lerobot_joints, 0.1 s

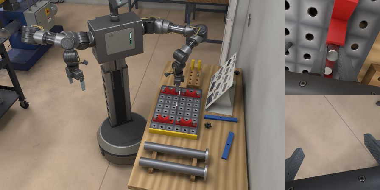R joints 147 56 -132 133 -77 27 -138, 376 -383 1172, 0 0 -100, 90 45 0, 110. L joints 93 47 -113 120 -71 -9 -145, 426 313 937, 0 0 -100, -80 59 0, 20. Torso joints 816. Base. Camera 1838 -527 2238, -72 28 -64, 39 92 -3
{"right_j1.pos": 147.1, "right_j2.pos": 56.0, "right_j3.pos": -132.1, "right_j4.pos": 132.6, "right_j5.pos": -76.9, "right_j6.pos": 26.8, "right_j7.pos": -138.2, "right_grip.pos": 100, "left_j1.pos": 92.9, "left_j2.pos": 47.2, "left_j3.pos": -113.2, "left_j4.pos": 120.4, "left_j5.pos": -70.6, "left_j6.pos": -8.9, "left_j7.pos": -145.1, "left_grip.pos": 18, "t1.pos": 815.7, "forward.pos": 0.0, "left.pos": 0.0, "turn_left.pos": 0.0}

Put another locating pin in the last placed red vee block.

{"right_j1.pos": 147.3, "right_j2.pos": 55.9, "right_j3.pos": -132.0, "right_j4.pos": 132.5, "right_j5.pos": -77.0, "right_j6.pos": 27.1, "right_j7.pos": -138.2, "right_grip.pos": 100, "left_j1.pos": 92.1, "left_j2.pos": 46.8, "left_j3.pos": -115.1, "left_j4.pos": 119.4, "left_j5.pos": -68.4, "left_j6.pos": -10.2, "left_j7.pos": -146.1, "left_grip.pos": 0, "t1.pos": 814.1, "forward.pos": 0.0, "left.pos": 0.0, "turn_left.pos": 0.0}
